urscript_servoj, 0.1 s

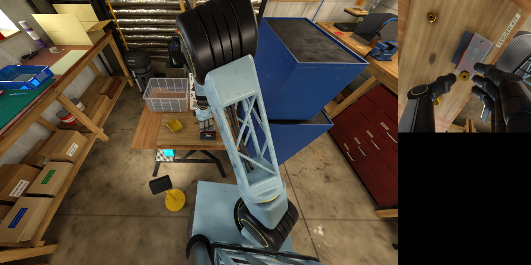R joints -47 34 -27 116 25 36 154, 586 250 139, 0 0 -100, -86 -50 0, 36, tips 0 -31 175, 30 28 178, 0 28 178, -30 29 178. Torso joints 480. Camera 12 211 870, 57 6 -82, 11 -99 0
servoj([-0.8170, 0.5863, -0.4630, 2.0188, 0.4281, 0.6344, 2.6843])
rq_move(195)
set_thumb([0.000, -0.031, 0.175])
set_index([0.030, 0.028, 0.178])
set_middle([0.000, 0.028, 0.178])
set_ring([-0.030, 0.029, 0.178])
set_torso([0.480])

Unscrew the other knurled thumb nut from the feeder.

servoj([-0.8123, 0.5936, -0.4557, 2.0233, 0.4354, 0.6208, 2.6779])
set_thumb([0.000, -0.032, 0.175])
set_ring([-0.030, 0.028, 0.178])
